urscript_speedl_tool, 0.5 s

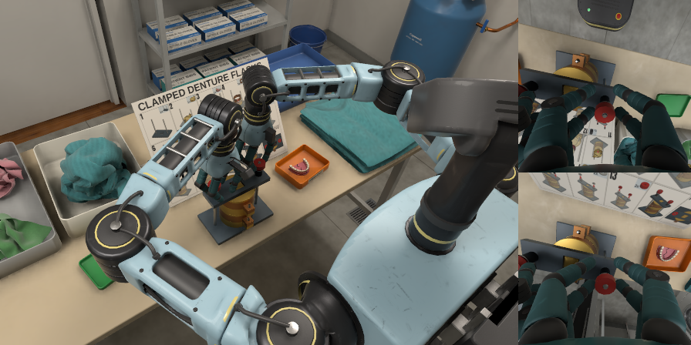R 34 718 699, 0 100 0, 64 0 77, 23, tips 19 -19 131, 19 20 131, -19 23 132, -19 -21 131. L -43 718 597, 0 100 0, -67 0 -74, 22, tips 19 19 131, 19 -20 131, -19 -21 132, -19 22 131. Base. Camera 900, 5 74 67, 100 -7 0

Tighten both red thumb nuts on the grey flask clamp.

speedl(in_tool([-0.008, 0.023, 0.001, 0.00, -0.01, 1.22]), a=5) # right
rq_move(255) # right
set_thumb([0.000, 0.011, -0.008]) # right
set_index([0.000, -0.023, -0.013]) # right
set_middle([0.000, -0.025, -0.014]) # right
set_ring([0.000, 0.023, -0.013]) # right
speedl(in_tool([-0.008, 0.023, 0.000, 0.00, 0.00, 1.21]), a=5) # left
rq_move(255) # left
set_thumb([0.000, -0.017, -0.009]) # left
set_index([0.000, 0.029, -0.014]) # left
set_middle([0.000, 0.029, -0.014]) # left
set_ring([0.000, -0.025, -0.013]) # left
set_base([0.000, 0.000, 0.000])
